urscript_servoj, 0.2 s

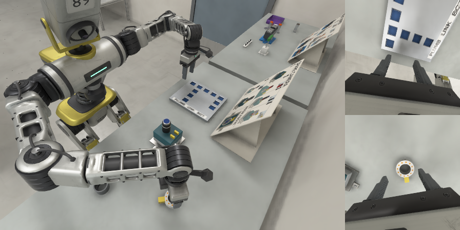R joints 98 22 -98 66 -81 88 -4, 556 -136 69, 0 0 -100, 73 -68 0, 80. L joints 112 92 -95 128 -81 103 -143, 294 368 107, 0 0 -100, 0 -100 0, 58. Torso joints 342. Base. Camera 637 -310 665, -34 55 -76, 82 57 5
servoj([1.7088, 0.3901, -1.7113, 1.1495, -1.4211, 1.5411, -0.0742]) # right
rq_move(69) # right
servoj([1.9477, 1.6127, -1.6650, 2.2359, -1.4063, 1.8002, -2.4990]) # left
rq_move(120) # left
set_torso([0.342])
set_base([0.000, 0.000, 0.0000])

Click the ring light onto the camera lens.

servoj([1.6877, 0.3905, -1.7205, 1.1204, -1.4307, 1.5217, -0.0430]) # right
servoj([1.9475, 1.6136, -1.6651, 2.2360, -1.4066, 1.8001, -2.4999]) # left
